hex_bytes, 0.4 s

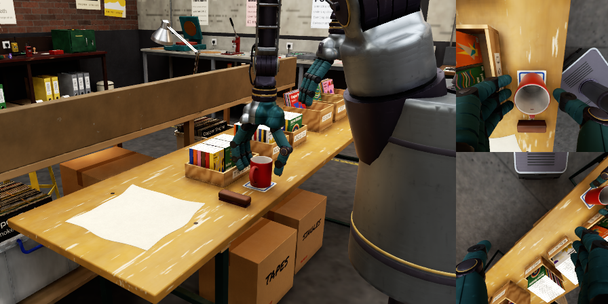R 412 292 1500, 0 100 0, -98 0 -20, 202, tips 0 -119 232, 37 116 235, 0 116 235, -37 116 235. L 124 500 1304, 0 100 0, 83 1 -56, 104, tips 0 68 232, 37 -61 235, 0 -65 235, -37 -61 235. Camera 580, 0 33 94, 100 -1 0

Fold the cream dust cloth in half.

7FD8038028008008000008008008008008008008008008008008008007A97D94C97FF7FC84683C8007F180080080080080080C800800800800
